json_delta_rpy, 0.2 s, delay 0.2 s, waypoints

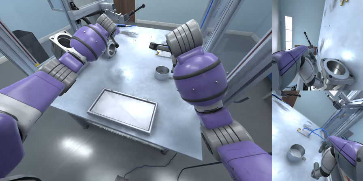R 575 -20 139, 18 -9 -98, 97 -17 19, 23, tips 17 20 106, 17 73 108, 6 44 74, -10 40 66. L 732 405 134, 27 67 -69, -96 23 -15, 23, tips 16 -21 107, 17 -73 108, 6 -43 74, -10 -40 66. Camera 151 25 430, 60 21 -77, 33 -94 0

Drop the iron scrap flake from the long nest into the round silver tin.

{"right": {"position": {"x": 42.5, "y": -1.7, "z": -55.4}, "rotation": {"roll": 2.0, "pitch": -2.4, "yaw": 3.9}, "thumb": {"thumb_x": 0.0, "thumb_y": -0.2, "thumb_z": 0.1}, "index": {"index_x": 0.0, "index_y": 0.1, "index_z": 0.1}, "middle": {"middle_x": 0.0, "middle_y": 0.0, "middle_z": -0.8}, "ring": {"ring_x": 0.0, "ring_y": -0.2, "ring_z": -0.1}}, "left": {"position": {"x": 0.1, "y": 0.2, "z": -0.2}, "rotation": {"roll": 0.0, "pitch": 0.5, "yaw": 0.1}, "thumb": {"thumb_x": 0.4, "thumb_y": 0.3, "thumb_z": -0.2}, "index": {"index_x": -0.1, "index_y": -0.6, "index_z": -0.3}, "middle": {"middle_x": 0.0, "middle_y": 0.2, "middle_z": -0.2}, "ring": {"ring_x": 0.0, "ring_y": 0.0, "ring_z": 0.1}}}
